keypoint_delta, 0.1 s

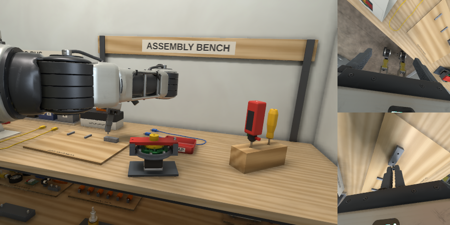R -235 263 838, -20 98 -7, 36 0 -93, 8. L -585 38 687, 0 100 0, 97 0 25, 110. Base. Camera 1176, 1 22 98, 100 -5 0

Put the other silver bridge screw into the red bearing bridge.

R502497497503499492498499506 B500500500
